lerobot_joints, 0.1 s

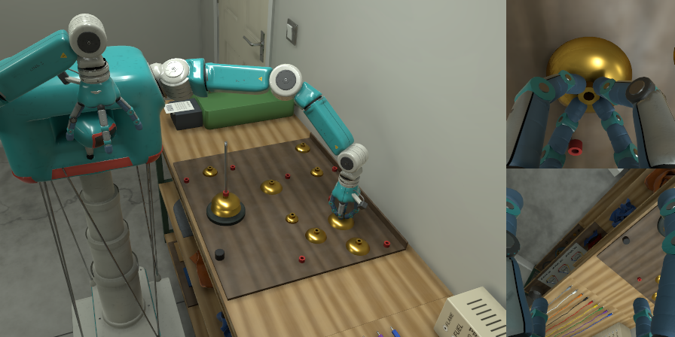R joints 113 16 -50 74 106 -115 0, 352 51 454, 0 0 -100, 0 100 0, 126, tips 0 -73 123, 72 0 123, 0 72 123, -72 0 123. L joints 66 84 -115 57 -48 52 -74, 366 703 39, 0 0 -100, 72 -70 0, 13, tips 0 12 123, 15 0 124, 0 -14 123, -12 0 123. Torso joints 533. Base. Camera 1263 44 998, -75 30 -60, 34 94 3
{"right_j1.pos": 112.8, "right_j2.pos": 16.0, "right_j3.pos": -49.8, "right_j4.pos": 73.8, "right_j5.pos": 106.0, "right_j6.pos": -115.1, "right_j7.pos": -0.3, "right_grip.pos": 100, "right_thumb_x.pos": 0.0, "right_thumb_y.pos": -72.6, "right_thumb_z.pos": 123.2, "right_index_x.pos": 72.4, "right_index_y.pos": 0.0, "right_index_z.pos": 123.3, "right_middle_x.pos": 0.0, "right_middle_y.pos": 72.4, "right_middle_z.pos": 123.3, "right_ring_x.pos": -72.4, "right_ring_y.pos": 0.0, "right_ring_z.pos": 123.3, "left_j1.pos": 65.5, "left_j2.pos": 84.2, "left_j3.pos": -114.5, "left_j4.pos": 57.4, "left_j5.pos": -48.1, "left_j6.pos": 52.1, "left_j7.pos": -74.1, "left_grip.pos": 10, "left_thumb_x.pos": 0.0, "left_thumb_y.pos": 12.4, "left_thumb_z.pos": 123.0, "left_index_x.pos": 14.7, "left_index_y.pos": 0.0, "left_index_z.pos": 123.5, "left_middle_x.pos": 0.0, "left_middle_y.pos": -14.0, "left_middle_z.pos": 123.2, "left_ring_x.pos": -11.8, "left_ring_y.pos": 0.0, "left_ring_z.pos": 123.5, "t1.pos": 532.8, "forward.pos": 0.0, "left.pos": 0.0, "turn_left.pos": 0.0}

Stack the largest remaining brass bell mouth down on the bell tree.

{"right_j1.pos": 112.7, "right_j2.pos": 16.1, "right_j3.pos": -49.8, "right_j4.pos": 74.0, "right_j5.pos": 106.1, "right_j6.pos": -115.1, "right_j7.pos": -0.2, "right_grip.pos": 100, "right_thumb_x.pos": 0.0, "right_thumb_y.pos": -72.5, "right_thumb_z.pos": 123.2, "right_index_x.pos": 72.3, "right_index_y.pos": 0.0, "right_index_z.pos": 123.3, "right_middle_x.pos": 0.0, "right_middle_y.pos": 72.3, "right_middle_z.pos": 123.3, "right_ring_x.pos": -72.3, "right_ring_y.pos": 0.0, "right_ring_z.pos": 123.3, "left_j1.pos": 68.4, "left_j2.pos": 86.4, "left_j3.pos": -114.9, "left_j4.pos": 60.1, "left_j5.pos": -50.3, "left_j6.pos": 53.4, "left_j7.pos": -72.3, "left_grip.pos": 0, "left_thumb_x.pos": 0.0, "left_thumb_y.pos": 1.5, "left_thumb_z.pos": 118.0, "left_index_x.pos": -1.3, "left_index_y.pos": 0.0, "left_index_z.pos": 115.7, "left_middle_x.pos": 0.0, "left_middle_y.pos": 0.6, "left_middle_z.pos": 115.7, "left_ring_x.pos": 1.8, "left_ring_y.pos": 0.0, "left_ring_z.pos": 115.1, "t1.pos": 532.9, "forward.pos": 0.2, "left.pos": 0.0, "turn_left.pos": 0.0}
